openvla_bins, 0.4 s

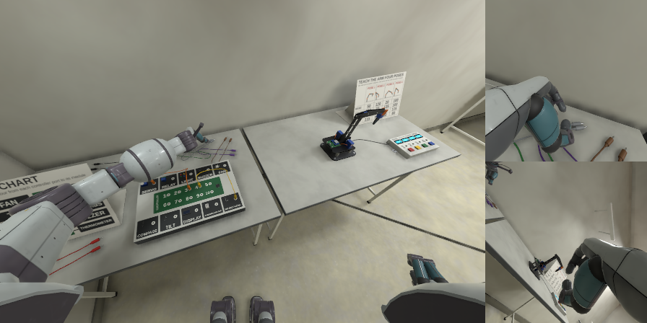R 482 297 456, 42 -20 89, -23 -97 -11, 5, tips 24 40 133, 26 77 136, 9 54 93. L -237 -142 973, 43 11 90, 76 50 -42, 9, tips 24 -37 133, 26 -79 136, 9 -54 93. Base. Head 0 51. Camera 740, 0 -63 -78

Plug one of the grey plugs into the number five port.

128 128 128 128 128 128 11 128 128 128 128 128 128 128 128 128 128 143 147 131 125 120 21 128 128 128 128 128 128 128 128 128 128 128 128 128 128
